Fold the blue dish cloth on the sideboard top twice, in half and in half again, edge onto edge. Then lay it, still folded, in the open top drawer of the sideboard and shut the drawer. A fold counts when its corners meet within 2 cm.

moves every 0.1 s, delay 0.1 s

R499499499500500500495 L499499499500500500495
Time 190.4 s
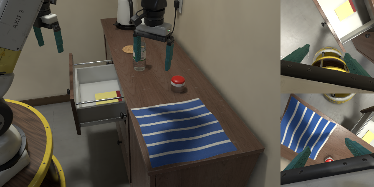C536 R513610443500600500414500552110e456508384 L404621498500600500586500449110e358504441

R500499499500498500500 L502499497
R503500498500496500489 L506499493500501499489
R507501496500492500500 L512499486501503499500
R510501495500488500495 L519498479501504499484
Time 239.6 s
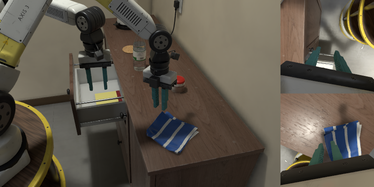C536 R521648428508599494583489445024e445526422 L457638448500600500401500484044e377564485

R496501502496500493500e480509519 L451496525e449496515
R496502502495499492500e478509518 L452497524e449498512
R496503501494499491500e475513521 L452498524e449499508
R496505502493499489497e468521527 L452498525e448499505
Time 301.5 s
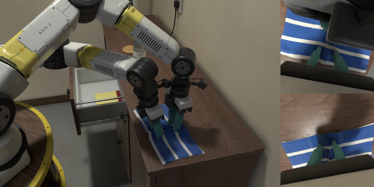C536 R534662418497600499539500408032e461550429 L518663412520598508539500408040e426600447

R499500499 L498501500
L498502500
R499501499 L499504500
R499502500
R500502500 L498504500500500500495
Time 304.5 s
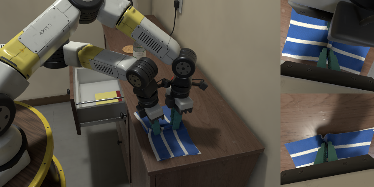C536 R535661418497600499538500408007e461549429 L517662412520598508539500408007e426599447

R499481500 L498479499
R499482499 L499481499
R499486499 L499485500e501496498
R499491500 L498490500
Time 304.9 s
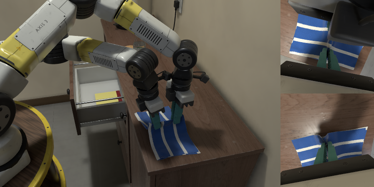C536 R535654418497600499538500408007e459545428 L517654412520598508539500408007e427594447

R498496500
R498498500
hold
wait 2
R501497500502502499500 L500497502501502499500
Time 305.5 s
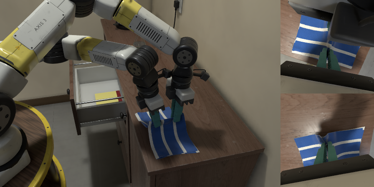C536 R535653418497600499538500408007e459545428 L517653412520598508539500408007e427594447

R503494501503504497500 L502494504503505498500
R504491503506508496500 L504491508506508496500
R506488505508511495500 L506488511508511495500
R508486504509513494500 L507485513509513494500
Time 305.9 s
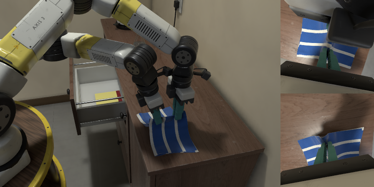C536 R537650420502600507528506404007e458541426 L520650415526596513527506404007e426591449

R509485505510514493500 L508485514510514493500e494494510
R510485505510514493500 L508485515510514493500e493495511
R510485504510514493500 L508485513510515493500e492494511
R510484504510515493500 L509484514510515493500e492493511
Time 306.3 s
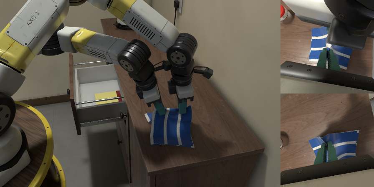C536 R542644422515597520508519402007e456533421 L524644421539590520507519402007e422588454

R510484505510515494500 L510483514510515494500e492493510
R510484507510515496500 L511484516509515496500
R511483508510515498500 L513484517509515498500
R512483509509516500500 L515483519509515500500
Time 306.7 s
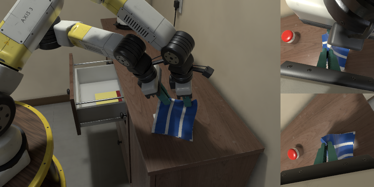C536 R547637425527592530487534407007e454528418 L529637428549584522486533407008e420584457

R512483510509516502500 L517484520509516502500e502493497
R512483511509516503500 L518484520509516502500e503494495
R512483510510516502500 L518484520509516502500e504494493
R511482511510516502500 L517483520510517502500e505494492
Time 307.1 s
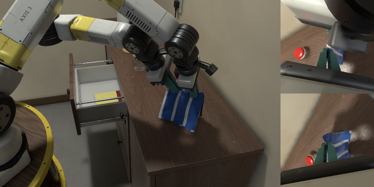C536 R553630430532588535463545419007e454528417 L538630438552583521463544418008e421580455

R511482510509516503500 L517483520510516502500e506494491
R511484510509515503500 L516484519509515502500e507495489
R510486509508513502500 L514486517508514502500e508497488
R507488506506510501500 L510489513506510502500
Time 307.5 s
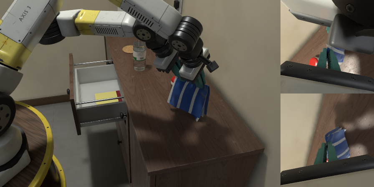C536 R558624434536585539444553436007e454527417 L546624446553582520443552436007e423577451

R504492504504506500500 L506493508504507501500
R502495501502503500500 L502496504
hold
hold
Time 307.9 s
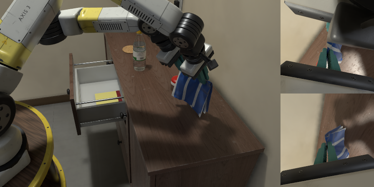C536 R560621435538584539440555442007e454527417 L548622448554582519439553441007e425576449

hold
hold
R498499500
hold
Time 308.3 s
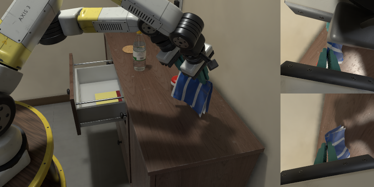C536 R560622435538584539440555442007e454527417 L548622448554582519439553441007e425576449

hold
hold
hold
hold
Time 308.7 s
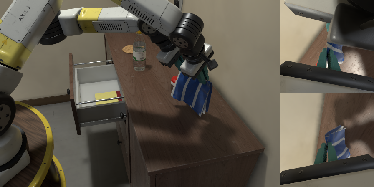C536 R560622435538584539440555442007e454527417 L548622448554582519439553441007e425576449

hold
hold
hold
hold
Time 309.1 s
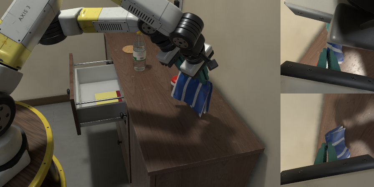C536 R560622435538584539440555442007e454527417 L548622448554582519439553441007e425576449

hold
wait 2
R497502498 L497502498
R495505496 L494505496
R491509493 L490509493
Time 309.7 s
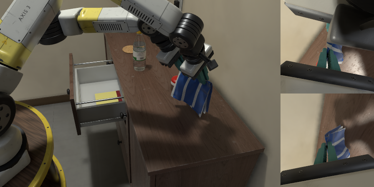C536 R559623435538584539440555442007e454527417 L547623448554582519439553441007e424577450

R487512489 L487512490
R482513485e498499501 L482513485
R479512482 L478512481
R477508480 L476508481e490505514
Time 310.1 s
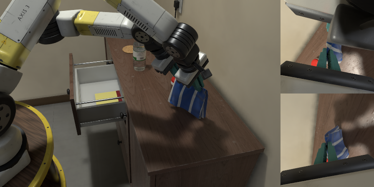C536 R553628429538583539440555442007e452525416 L541629443554582519439554441007e420578456

R477505480 L477505481e491504511
R481504485 L482503484e494502507
R488502490 L488502490
R494500495 L494500495
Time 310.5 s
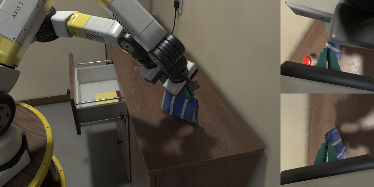C536 R545631422539583540440555442007e450521413 L533631435554582519439554441007e417579460

L497499499
hold
hold
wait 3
R496500497 L496500497
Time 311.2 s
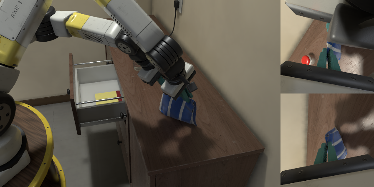C536 R544631421538584539440555442007e450521413 L532631435554582519439553441007e417579460

R493502494 L493502494
R488505490 L488504490
R483507486 L483507487
R479510483 L479510483e495506506
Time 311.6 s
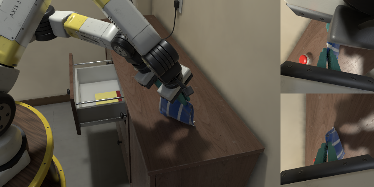C536 R540634417538583539440555442007e450519411 L527634431554582519439553441007e415578462

R477514481499500500500 L477514480e496509506
R477518480 L477518480e496510505
R478521480 L478521481499500501500e497511504
R480525482500500501500 L479524482e498513503
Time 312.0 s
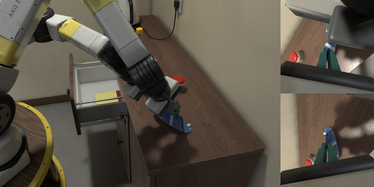C536 R530642409539584539440555442007e451520411 L518642422553582519439553441007e413582464

R481528484 L481527484e499514503
R483528485 L483529486e499516502
R485527487499500500500 L485527488e500516501
R488523490 L487523490e500514500
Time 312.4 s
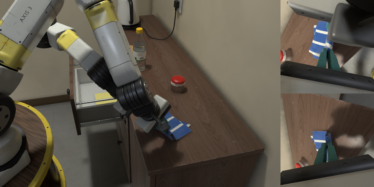C536 R523654403538584539440554441007e458529415 L511654416553583519439553441007e413589465

R490519492 L490519492e500512500
R493513495 L493512494
R495507496500500501500 L495507496499500501500
R497503498 L497503498
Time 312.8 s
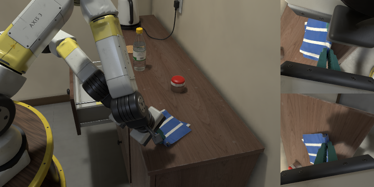C536 R521661400537585538439553441007e462534418 L508660413553583518439552441007e413592465

hold
R499499500
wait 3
R497499498 L496499498
R494499495500500499496 L493499495
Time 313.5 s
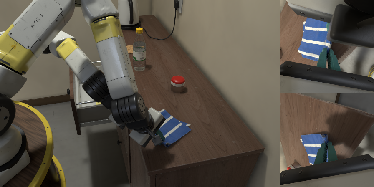C536 R520661400537585538439553441007e462535418 L508661413552583518438552441007e413592465

R490499492500500499497 L490499492
R488499490500500500521e501502501 L488499490501500499521
R489498490e501502501 L489498491
R491498492 L491498493500500500500
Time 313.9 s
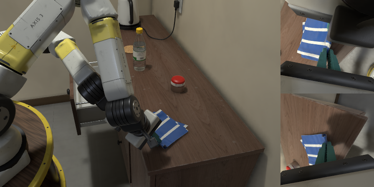C536 R516661396537585538439553441006e463535417 L503661409553583518439553441007e414592465

R493497495 L493497496
R495498496 L495496498
R497496498 L497496499
R497495498 L497495498
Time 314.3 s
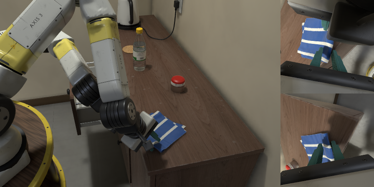C536 R514660394537584538439554441028e462534416 L501660408553583518439552441028e413591465

R495491496498498501500 L494491497500501502500e498498502
R494487495497495501500 L492488498500503504500
R497484498495492502500 L493485502500505507500
R503483501492489503500 L496483506499506509500
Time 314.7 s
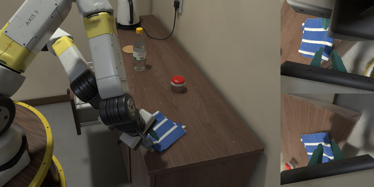C536 R513656393534586537442551436028e459528414 L499656407550585517434549443028e413587466

R513485507490487503500 L504486513499507511500
R522489513488486503500e489501510 L512490520499508512500e501493498
R528493519488485504500e495513518 L517493525499509513500e505498495
R531495522489485504497e501520520 L519496528499509513500e509500491
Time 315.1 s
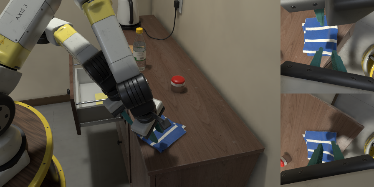C536 R520650397523593528455536419028e454527417 L502651415536593510421536451028e413583465

R530498521489486504497e506525520 L519499528499508512500e512501487
R526501517490487503497 L516501525500508511500e514503484
R515501510494492502497e508512504 L509501515500505507500
R504500503498497500497e506495491
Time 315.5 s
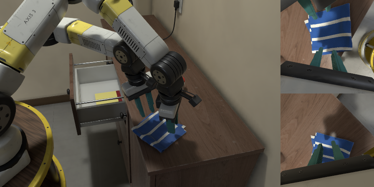C536 R533650406512598517471520406025e457535422 L511651426519598505410520461028e418584459

R499498500e505488486 L498498501501500500497
R505502504497496501500e507503497 L502502508501503503500
R517506511492489503500 L509507518500506508500
R522509514490487503500 L511510522499507511500
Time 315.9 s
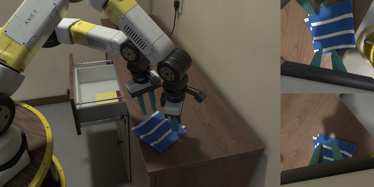C536 R536651407510599513477515404025e460536421 L512652429514599505408515464026e421584455

R520509513491487503500 L509509520500507511500
R515507510493490502500 L505507515500506508500
R510505506495493501500 L503504510500504505500
R504501503497496501500 L500501506
